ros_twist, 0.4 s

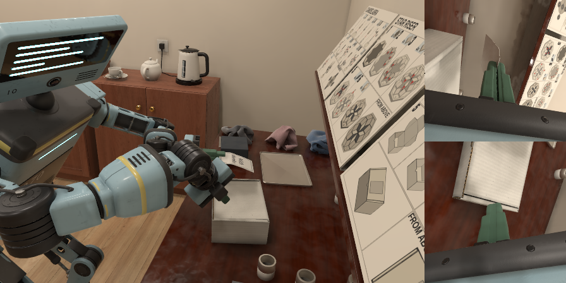R 669 -24 163, 29 56 -78, 59 54 60, 0. L 616 203 164, 98 21 -3, 3 1 100, 0. Base. Camera 783 -741 669, -19 88 -43, 97 22 4

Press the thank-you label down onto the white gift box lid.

right_twist: {linear: {x: 0.079, y: 0.037, z: -0.018}, angular: {x: 0.04, y: -0.06, z: 0.08}}
right_gripper: {position: 0.000}
left_twist: {linear: {x: 0.033, y: -0.131, z: 0.003}, angular: {x: 0.00, y: 0.00, z: 0.02}}
left_gripper: {position: 0.000}
cmd_vel: {linear: {x: 0.000, y: 0.000}, angular: {z: 0.000}}
